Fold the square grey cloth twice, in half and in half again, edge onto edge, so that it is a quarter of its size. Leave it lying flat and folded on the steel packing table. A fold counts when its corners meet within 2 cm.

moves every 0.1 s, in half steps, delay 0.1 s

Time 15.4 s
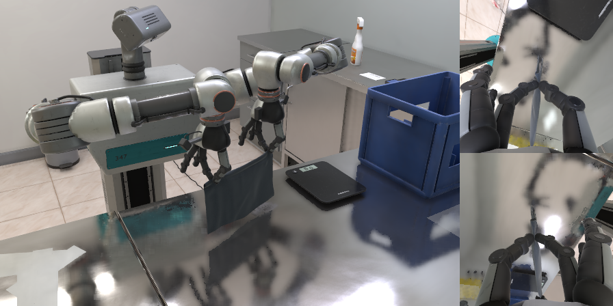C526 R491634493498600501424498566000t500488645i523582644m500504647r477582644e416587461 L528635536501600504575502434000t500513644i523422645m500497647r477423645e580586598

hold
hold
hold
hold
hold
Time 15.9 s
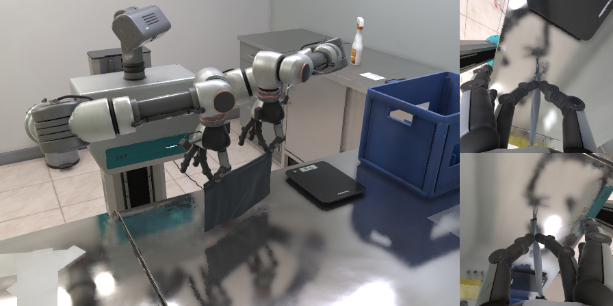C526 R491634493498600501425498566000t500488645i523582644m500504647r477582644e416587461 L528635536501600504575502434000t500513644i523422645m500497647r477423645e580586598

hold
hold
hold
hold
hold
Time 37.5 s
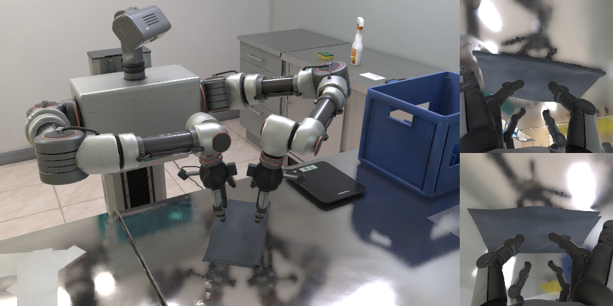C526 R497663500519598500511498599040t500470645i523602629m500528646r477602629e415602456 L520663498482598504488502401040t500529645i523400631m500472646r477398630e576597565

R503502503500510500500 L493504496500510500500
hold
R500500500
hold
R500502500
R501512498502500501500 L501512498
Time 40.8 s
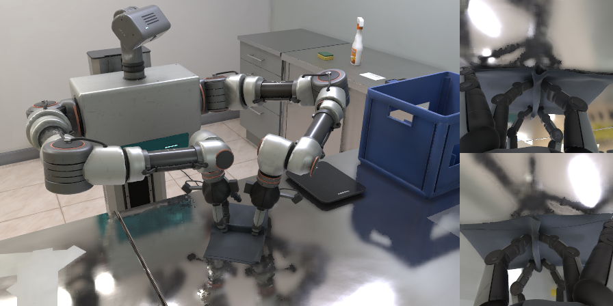C526 R498675500519598499518498598008t500483644i523602629m500509647r477602629e418607457 L519675496482598505482501402010t500516644i523400632m500488646r477398630e575602561

Rt500504500m500495500 Lm500504500
R500504500m500495500 L502508501t500497500m500505500
Rt500504501m500495500 Lt500496501m500505500
Rm500494500 Lt500501500m500501499
Rt500503500m500498499 Lt500495498i500498498m500508496r500501501
Rt500506498i500499501m500490496r500499501 L502508501t500490496i500501501m500516492r500504503
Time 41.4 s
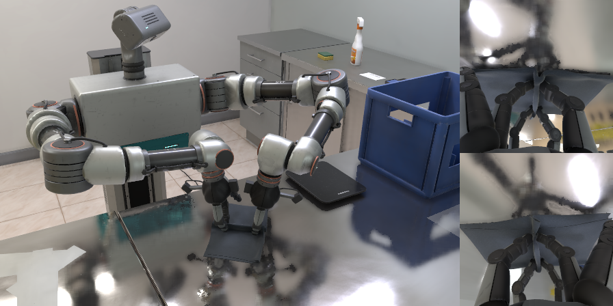C526 R498675500519598499518498598001t500486646i523602629m500505648r477602629e418607457 L519675496482598505482501402004t500513645i523400632m500492647r477398630e575602561

Rt500511495i500495504m500482491r500495504 Lt500487495i500505504m500521490r500507506
Rt500515493i500494505m500476487r500494505 Li500507505r500507505
Ri500494505r500494505 Li500507505r500506505
Ri500494505m500477488r500494505 Li500507505r500506505
Ri500494505r500494505 Li500507504r500507504
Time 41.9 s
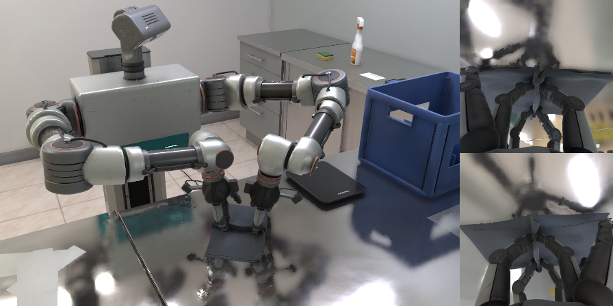C526 R498675500519598499518498598000t500487645i523597634m500505647r477597634e418607457 L519675496482598505482501402001t500512644i523407637m500493646r477405636e575602561

Ri500493505r500493505 Li500507504r500506504
Ri500494504r500494504 Lr500505503
Ri500497502 Li500505503r500507504
R500504500i500496502r500496502 Li500505503r500505503
R500496500i500496502r500496502 L502496499r500504502
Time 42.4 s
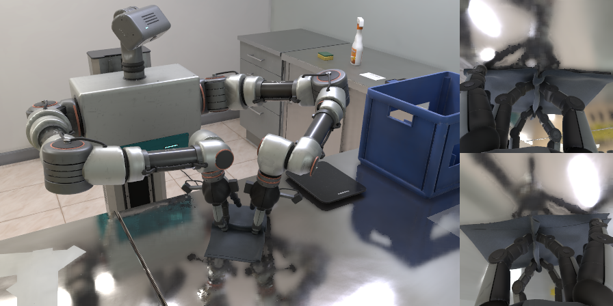C526 R498675500519598499518498598000t500487645i523589640m500505647r477589640e418607457 L519675496482598505482501402001t500512644i523415642m500493646r477413641e575602561

R501484498r500496502 L502484499r500503501
R501460498t500512495i500495502m500480490r500495503 L502462501i500501500
R499440502t500509497i500495502m500486494r500495503 L500440500r500503501
R499428504t500507497m500488494r500496502 L499426502r500504501
R500418500i500497501r500499500 L500418500i500502501
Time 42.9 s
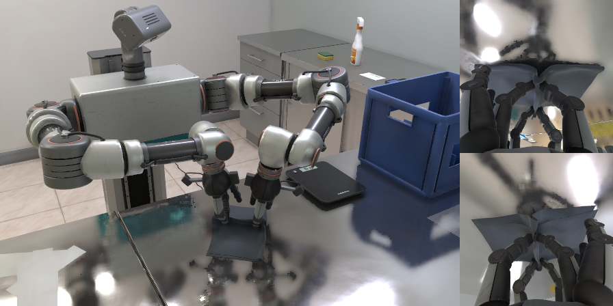C526 R498667500519598499518498598000t500487645i523582643m500505648r477582643e417603457 L519667496482598505482502402001t500512644i523420644m500493646r477419644e575599562

R501416498 L500416500i500503501r500502501
R500418500i500499500r500500499 L501418498e490460505
R499426502r500499500 L500428500
R499438502i500501500 L500438500
R500458500 L500456500
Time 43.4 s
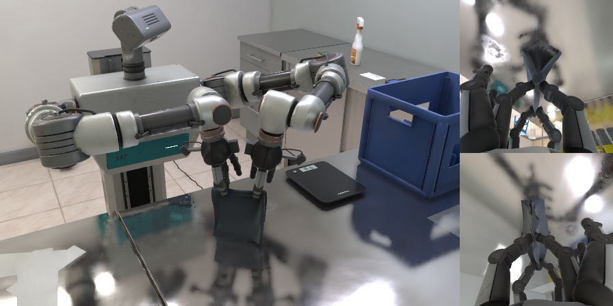C526 R498645500519598499518497598000t500487645i523579644m500505648r477580644e416592459 L519645496482598505482502402001t500512644i523423645m500493646r477422645e573589564

R501472498 L501474498
R501488498 L501488498
R500496500 L500496500
hold
hold
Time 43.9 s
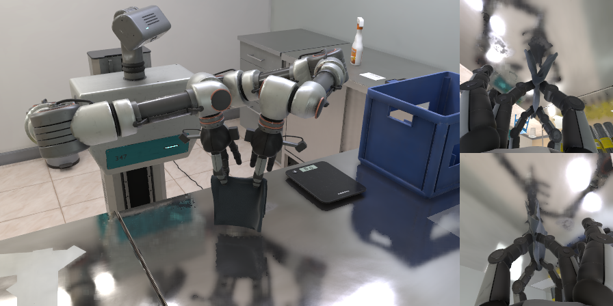C526 R499638500518598499518498598000t500487645i523580644m500505648r477580644e416589460 L519638496482598505482502402001t500512644i523423645m500493646r477422645e572586564

hold
hold
hold
hold
hold
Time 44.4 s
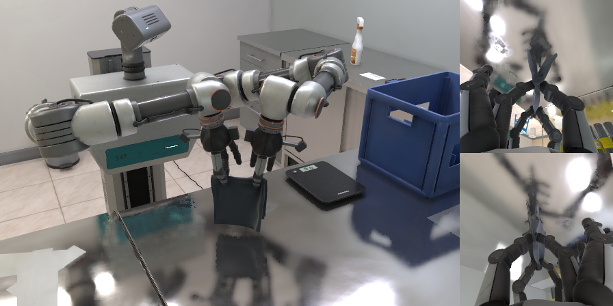C526 R499638500518598499518498598000t500487645i523580644m500505648r477580644e416589460 L519638496482598505482502402001t500512644i523423645m500493646r477422645e572586564

hold
hold
hold
hold
hold
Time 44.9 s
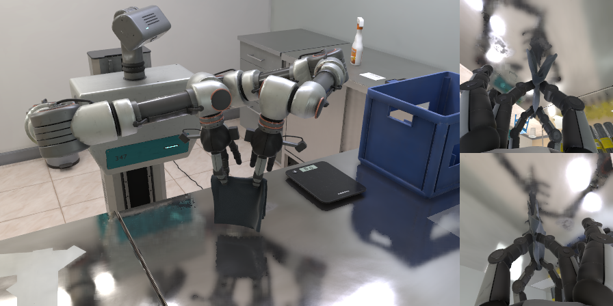C526 R499638500518598499518498598000t500487645i523580644m500505648r477580644e416589460 L519638496482598505482502402001t500512644i523423645m500493646r477422645e572586564

hold
hold
hold
hold
hold
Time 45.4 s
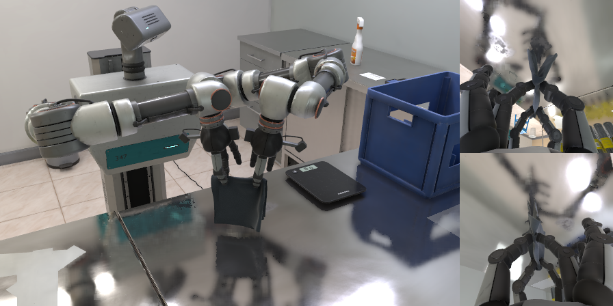C526 R499638500518598499518498598000t500487645i523580644m500505648r477580644e416589460 L519638496482598505482502402001t500512644i523423645m500493646r477422645e572586564

hold
R500500492493496502500 L500500494494496500500
R499500483487492502500 L500500487487492502500
R497500474480488503500 L499498483480486503500
R496500465476486503500 L500500479476484503500
R496502463474484503500 L499502477472482502500
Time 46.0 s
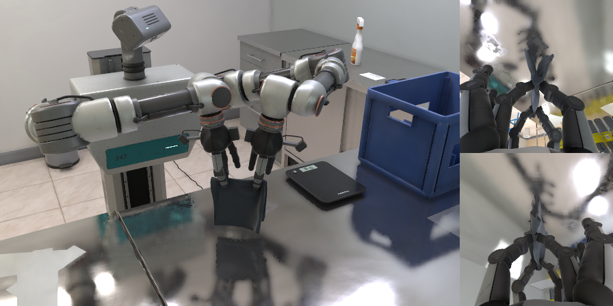C526 R498638496517598491512507599000t500487645i523580644m500505648r477580644e416586461 L519638493481598496488493401001t500512644i523423645m500493646r477423645e574587566

R496504463472482502500 L499504477472482502500
R496506463471482500500t500509497i500499500m500486494 L497506476473482500500
R497508461471482500500t500510496m500484492r500499501 L497510476471482500500
R497514461473484498500t500512495i500498501m500482491 L497514476471482498500e505498518
R497518468474484496500t500513495m500480490r500498501 L497518480473484498500e504496516
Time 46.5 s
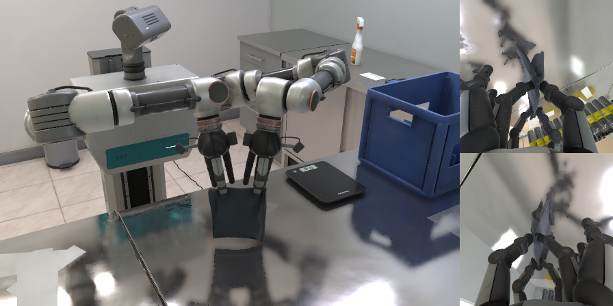C526 R497639485520593469496532595000t500487645i523579644m500504648r477580644e414582462 L518640486483593468504468405001t500512645i523423645m500493646r477423645e576589572

R493526488478486498500t500514494m500479489 L494526498478486498500
R492532514484490499500t500515494m500478488 L492532521484490497500
R491530543t500513495m500481490 L489530549492496500500
R489524566t500509496i500499500m500486493r500499500 L490524568
R488520576500500500500t500508497i500501500m500488495r500501500 L490520576
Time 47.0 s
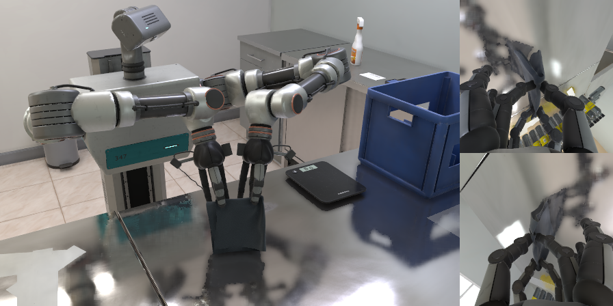C526 R496646485525586456487548587000t500487646i523578645m500504647r477578645e415581463 L516647488489586451513452413001t500512645i523423645m500494646r477423645e578590579

R487520578 L487520578
R488524576510500503500i500502499r500502499 L488524574510500501500e507506540
R487530571520500504500r500501499 L489530570520500502500
R489538564526500504500m500487494e516530496 L489538564526500504500
R491546558530500505500t500510496m500485492 L491546558530500505500
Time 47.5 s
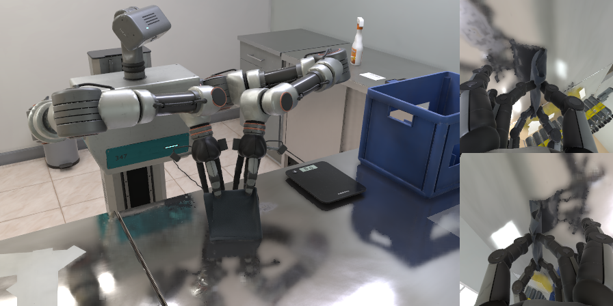C526 R493653506524589462486542590000t500487646i523579645m500504648r477579645e424583467 L513653509489589456514457411001t500512645i523423645m500494646r477423645e581593590

R490552553532500505500t500511495i500499500m500483491r500499500 L492552554534500506500
R492556548534500506500t500512495i500499501m500481490r500499501 L492556548534500506500
R493554538534500506500t500514494m500479489 L493554538534500506500
R496548528532500505500t500515494m500478488r500499501 L496548528532500505500
R497536518528500504500i500499500 L497534518528500504500e495504467
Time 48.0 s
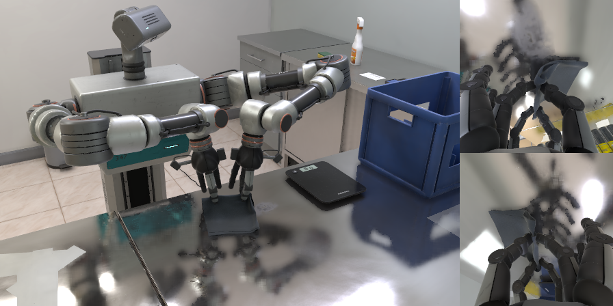C526 R490667520520597489485514598000t500487645i523579645m500504648r477579645e426598463 L511667524484597483515485402001t500512645i523423645m500493646r477423645e582598587

R497522510522500502500t500513495m500480490 L498522512522500502500
R499510504512500502500t500511495i500499500m500482491 L498510506512500502500
R499504502t500507497m500488494r500499500
Ri500501500r500501500
hold
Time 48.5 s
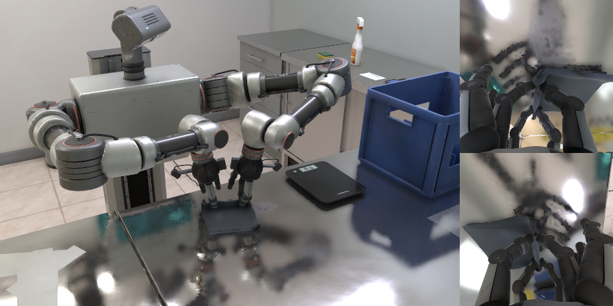C526 R490673524517598505485498599000t500487645i523578645m500505648r477578645e424607460 L510673527482598499516502401001t500512645i523423645m500493646r477423645e581599582

Ri500502499r500502499
Rt500505498i500503498m500491496r500503498 Lt500491496i500497499m500515493r500497499
Rt500493500i500512493m500507499r500511493 Lt500504499i500488494m500498498r500488494
Rt500481500i500514492m500524499r500517490 Lt500519500i500482490m500479500r500482489
Rt500477500i500519488m500530499r500518489 Lt500524501i500479486m500472501r500480486
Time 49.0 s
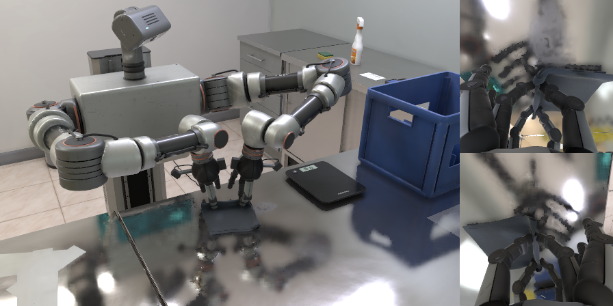C526 R490673524517598505485498599001t500486645i523582643m500505648r477582643e424607460 L510673527482598499516502401002t500512644i523419644m500493646r477419644e581599582

Ri500515490m500526500r500515490 Lt500523500i500487491m500473501r500487491
Ri500510492 Lt500514500i500491492m500485500r500491493
Lt500506500m500494500r500495496
Ri500502498m500502500r500502498 Lt500502500
Ri500504497
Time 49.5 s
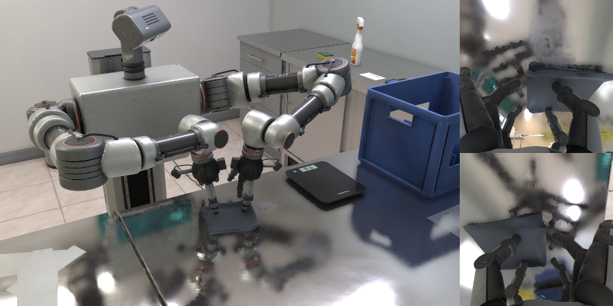C526 R490673524517598505485498599053t500464645i523600631m500535647r477601631e424607460 L510673527482598499516502401053t500536645i523399631m500465646r477399630e581599582

hold
Ri500502498
Rr500503497 Li500500501
R500498500
L500498500
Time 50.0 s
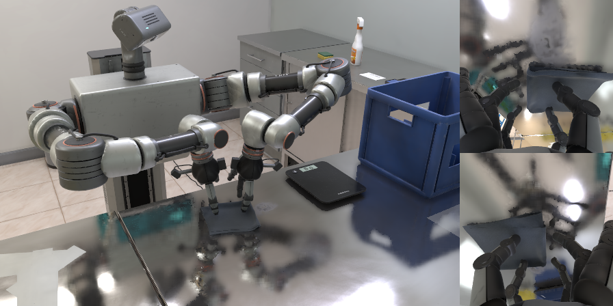C526 R490673524517598505485498599054t500463645i523603629m500535647r477601631e424607460 L510673527482598499516502401054t500537645i523397629m500465647r477398629e581599582

R499490504 L501488504i500501500
R497476511 L501476511
R495470524 L501472523
R495478538 L501478538i500496497
R494494540 L501494540i500496496
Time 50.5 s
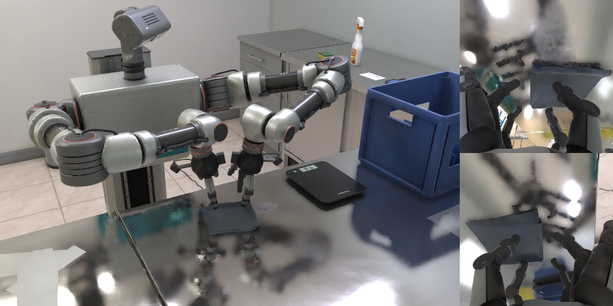C526 R489668526518598505485498599055t500463645i523603629m500535647r477601631e424604461 L510669529482598499516502401054t500537645i523401632m500465647r477398629e582598586

R495512530 L501514532
R497526516 L501526517i500499499
R498532506 L500532506
R498530499 L500530500
R500522500 L500520500
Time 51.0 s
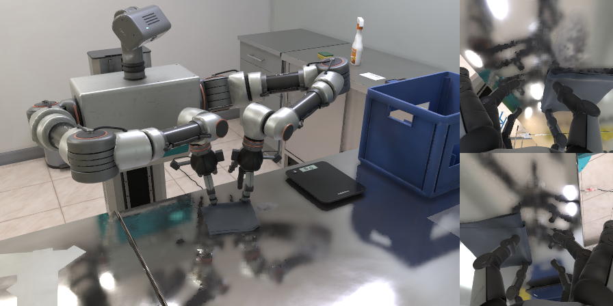C526 R488672533517598504485498599055t500463645i523603629m500535647r477601631e429605464 L511672536482598499516502401054t500537645i523397629m500465647r477398629e583601591

R500512500 L500512500
hold
hold
hold
R501488498 L500488500
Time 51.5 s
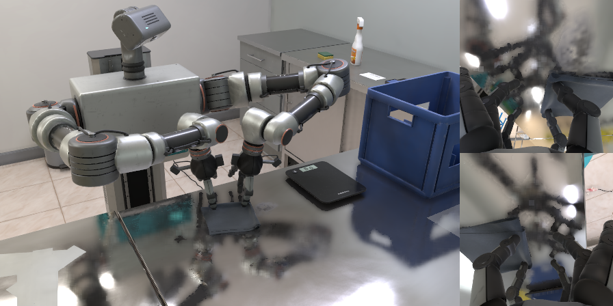C526 R488675533517598504485498599055t500463645i523603629m500535647r477601631e429607464 L511675536482598498516501401054t500537645i523398629m500465647r477398629e583602591

R501470498 L501472498e496482501
R502448492 L500448492
R502432486 L500432485
R504428474 L504428474
R506434464 L507434462
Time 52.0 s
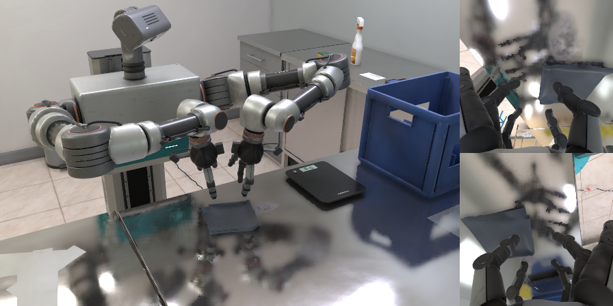C526 R488662530517598505485498599055t500463645i523603629m500535647r477601631e427602463 L511663534482598498516501401055t500537645i523398629m500465647r477397629e582597591

R506452464 L505452464
R504472472 L504470472
R502486486 L502486486
L501496496
hold
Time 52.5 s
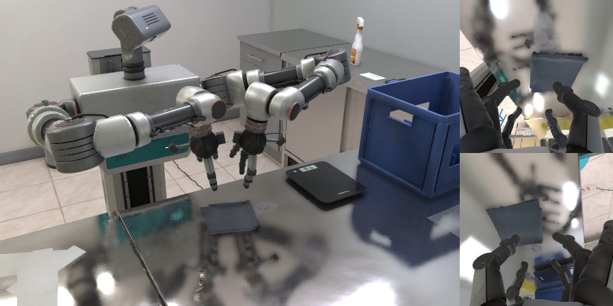C526 R489653523517598505485498599055t500463645i523603629m500535647r477601631e422597461 L512653527482598499516502401055t500537645i523398629m500465647r477397629e581592587

hold
hold
hold
hold
hold
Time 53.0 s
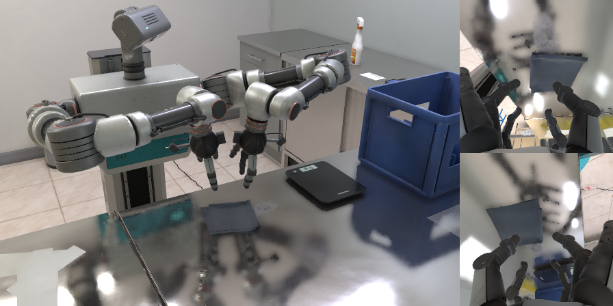C526 R489653524517598505485498599055t500463645i523603629m500535647r477601631e422597461 L512653527482598499516502401055t500537645i523398629m500465647r477397629e581592587

hold
hold
hold
hold
hold
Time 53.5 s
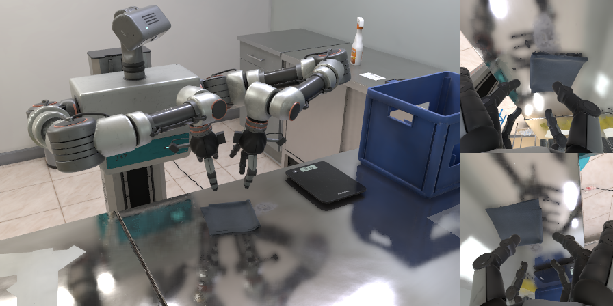C526 R489653524517598505485498599055t500463645i523603629m500535647r477601631e422597461 L512653527482598499516502401055t500537645i523398629m500465647r477397629e581592587

done
